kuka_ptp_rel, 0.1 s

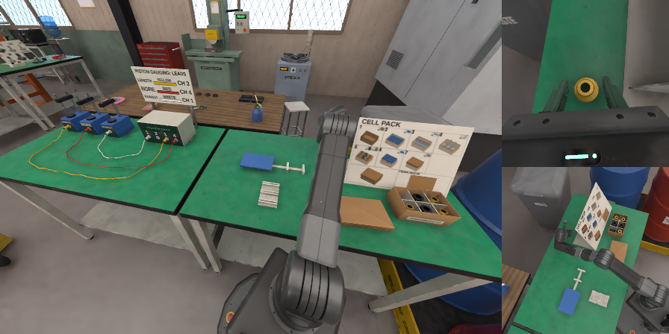R joints -17 70 33 -38 68 84, 857 62 53, 35 -49 -80, -82 -58 0, 52. Torso joints 405. Base. Camera -101 51 602, 58 44 -68, 60 -80 0

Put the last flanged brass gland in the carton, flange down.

PTP_REL {A1 -0.03, A2 -0.03, A3 0.06, A4 -0.02, A5 0.02, A6 0.04}
GRIP(17.1)
